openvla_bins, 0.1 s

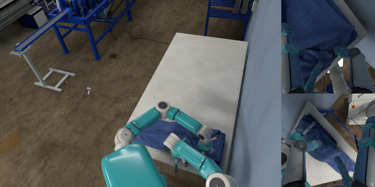R 226 342 1163, 35 51 78, -87 -14 48, 45, tips 0 -29 123, 93 0 111, 0 29 123, -96 0 109. L 421 378 1368, 23 69 68, 88 15 -45, 40, tips 0 26 123, 92 0 112, 0 -26 123, -96 0 108. Base. Camera 1425, -11 -67 -74

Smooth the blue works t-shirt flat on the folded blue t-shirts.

128 128 128 128 128 128 91 128 128 128 128 128 128 128 128 128 128 128 128 128 130 130 126 129 128 80 128 128 128 128 128 128 128 128 128 128 128 128 128 128 128
